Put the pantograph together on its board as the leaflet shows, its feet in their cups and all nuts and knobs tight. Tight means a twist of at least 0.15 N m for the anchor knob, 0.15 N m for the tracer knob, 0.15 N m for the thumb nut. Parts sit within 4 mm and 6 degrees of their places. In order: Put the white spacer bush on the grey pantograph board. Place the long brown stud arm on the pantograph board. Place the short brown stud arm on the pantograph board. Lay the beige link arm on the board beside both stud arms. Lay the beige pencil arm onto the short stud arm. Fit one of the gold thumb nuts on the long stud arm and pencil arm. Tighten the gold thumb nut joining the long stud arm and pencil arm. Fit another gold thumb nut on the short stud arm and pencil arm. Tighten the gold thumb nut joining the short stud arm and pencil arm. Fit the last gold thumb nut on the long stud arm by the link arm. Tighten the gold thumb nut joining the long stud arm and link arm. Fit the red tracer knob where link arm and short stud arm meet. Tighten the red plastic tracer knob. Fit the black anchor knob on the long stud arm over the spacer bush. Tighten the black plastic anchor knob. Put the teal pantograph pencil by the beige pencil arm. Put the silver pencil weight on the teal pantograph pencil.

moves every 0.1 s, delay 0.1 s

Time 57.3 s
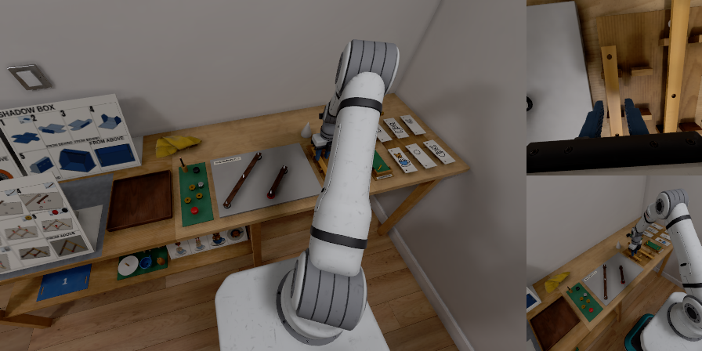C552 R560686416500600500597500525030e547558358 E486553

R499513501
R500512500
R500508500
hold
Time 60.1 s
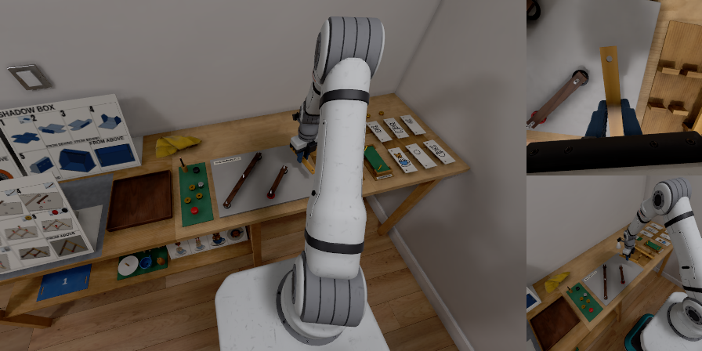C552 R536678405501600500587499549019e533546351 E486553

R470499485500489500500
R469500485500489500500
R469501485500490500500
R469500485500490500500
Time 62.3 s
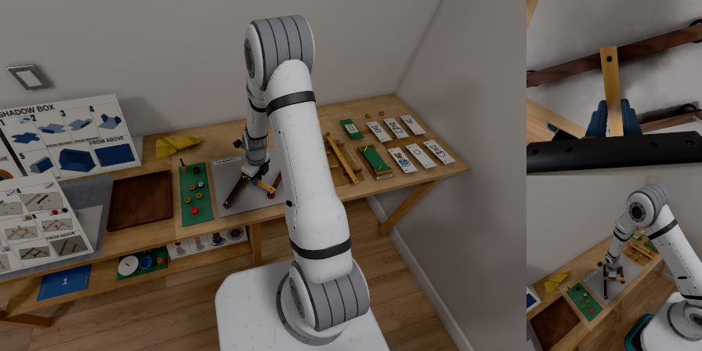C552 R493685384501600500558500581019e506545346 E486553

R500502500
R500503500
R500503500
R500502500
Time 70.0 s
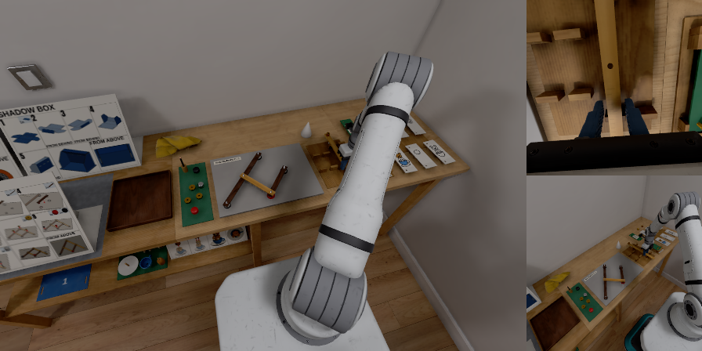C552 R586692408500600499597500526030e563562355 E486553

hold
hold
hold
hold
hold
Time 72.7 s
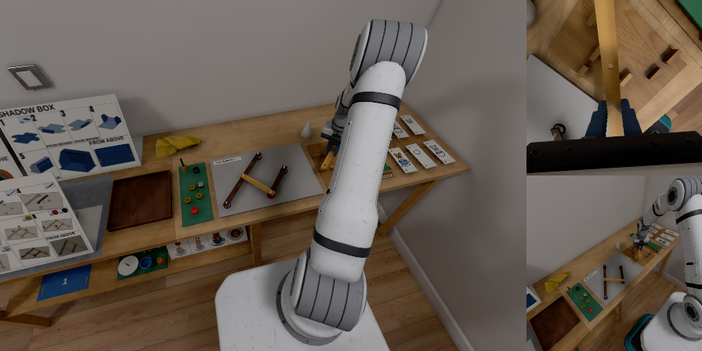C552 R565671410500600500585500447019e549546348 E486553

R477500502500519500500
R477500501500519500500
R477500501500518500500
R477500502500518500500
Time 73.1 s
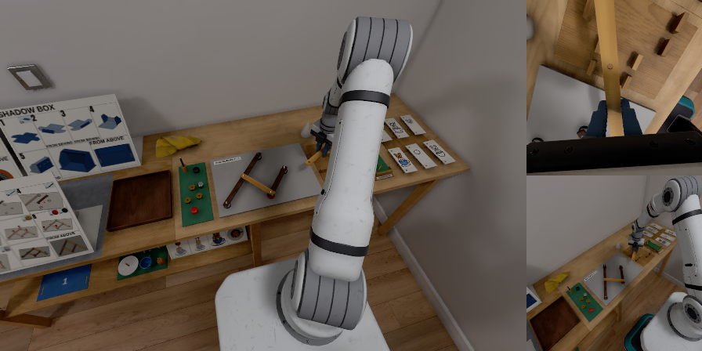C552 R555671411500600499566499425019e544546349 E486553

R477500502500519500500
R478500502500519500500
R478499502501519501500
R477499502501519501500
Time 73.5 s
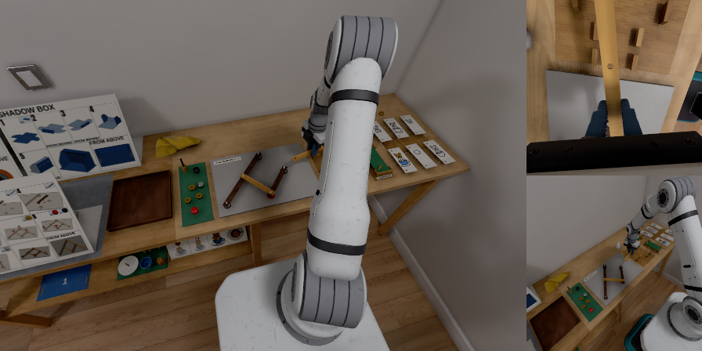C552 R545672412500600499543499410019e538545350 E486553

R477499501500519500500
R477500501499519500500
R477500502500518500500
R477499502500518500500
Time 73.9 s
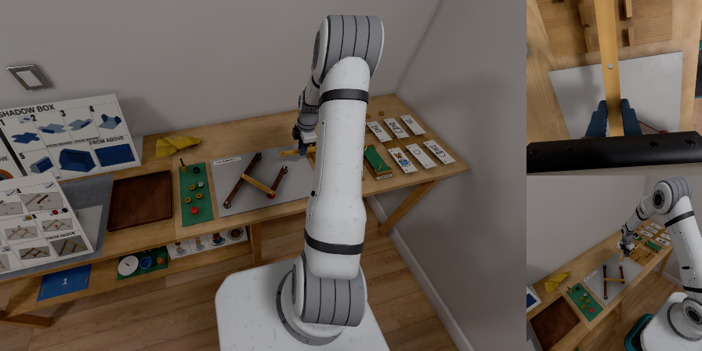C552 R536671413499600499516499401019e533545350 E486553

R477499502500519500500
R477500502500519500500
R478500502500519500500
R478499501500519500500
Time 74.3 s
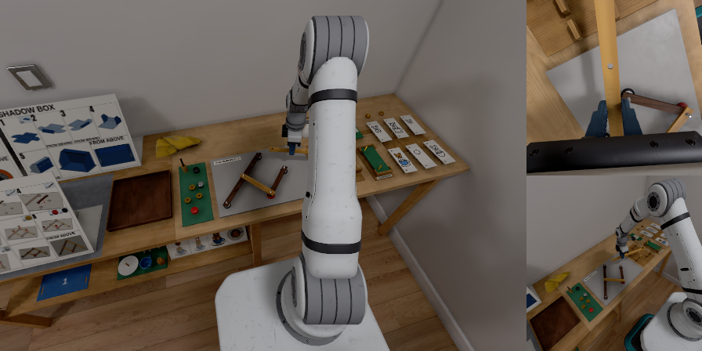C552 R526671414499600499488499401019e528545351 E486553

R477499501500519500500
R477500501500519500500
R478501502500519500500
R479503502500518500500
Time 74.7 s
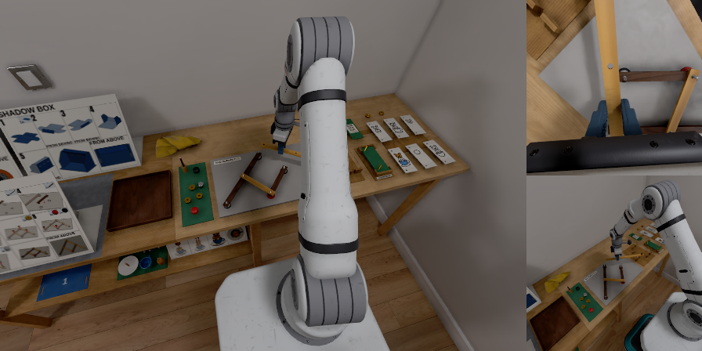C552 R517671415499600500460499408019e522546351 E486553

R481509501500515500500
R485514501501511500500
R491518501501506500500
R497520500
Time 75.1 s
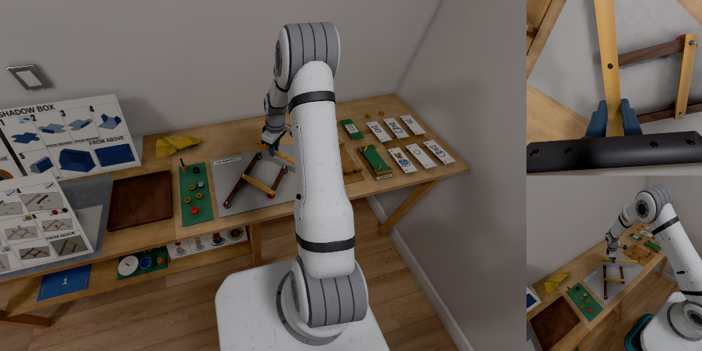C552 R510676416500600500443500418019e518549353 E486553

R500518500
R501514500
R500509499
R500505499
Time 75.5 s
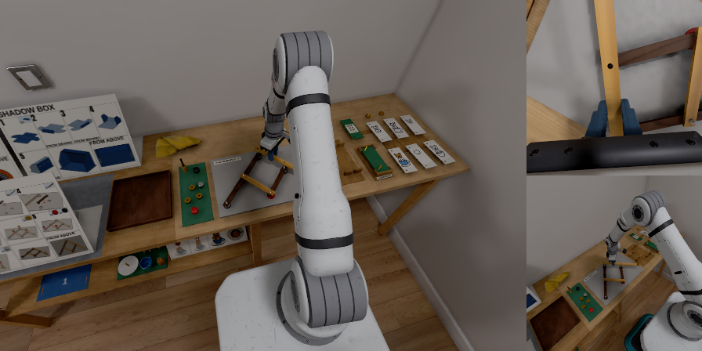C552 R509683416499600500442500418019e517553356 E486553

R500502500
hold
hold
hold
R500500500499501500500
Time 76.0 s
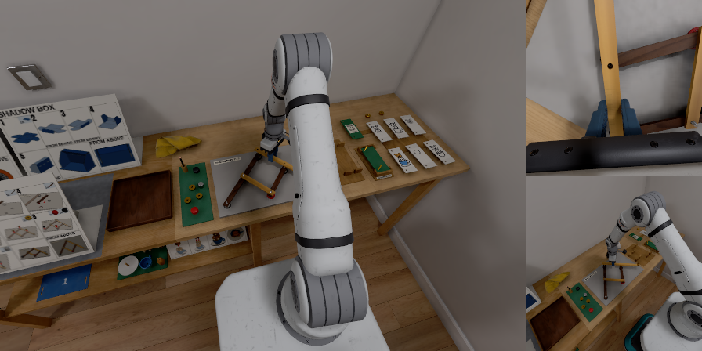C552 R509684416499600500442500418019e517554357 E486553

R501501500
R501502500500500500500
R500502500
R500502499
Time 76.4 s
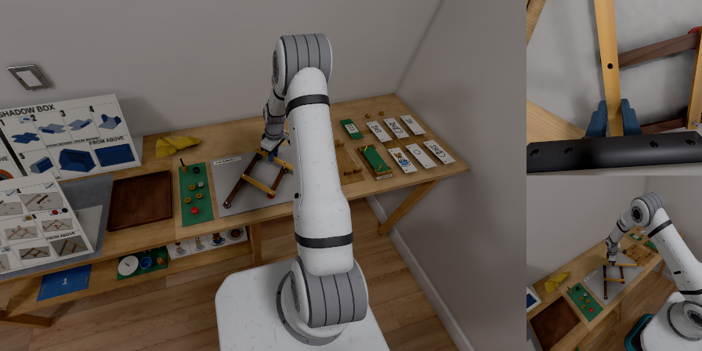C552 R510685416499600500442500419019e517555357 E486553

R500503500
R500503500
R500503500
R500502500
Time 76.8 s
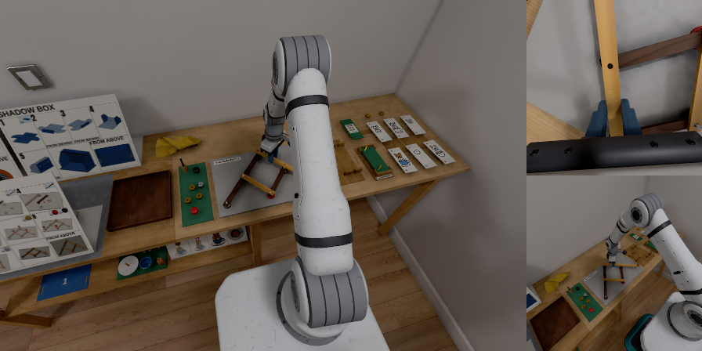C552 R509686416499600500442500419019e517556358 E486553

R500502500
R500503499
R500503499
R500503500
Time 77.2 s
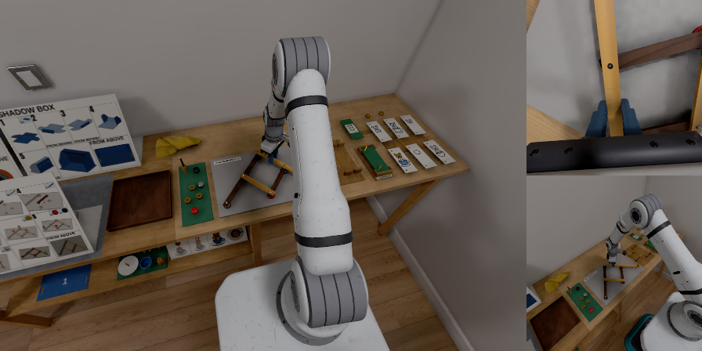C552 R509687416499600500442500419019e517556358 E486553

R500503500
R500503500
R500503500
R500502500
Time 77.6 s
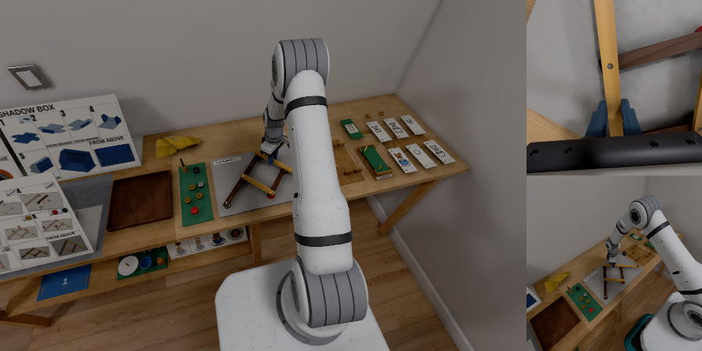C552 R509689416499600500442500419019e517557359 E486553

R500502500
R500503500
R501503500
R501502500
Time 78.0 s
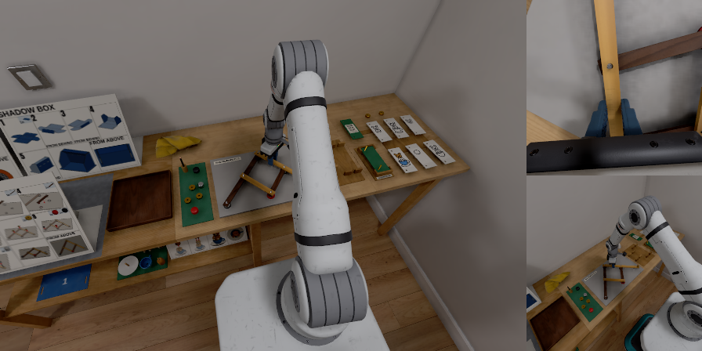C552 R509690416499600500442500419019e516558359 E486553

R500502500
R500502500
R500500500
hold
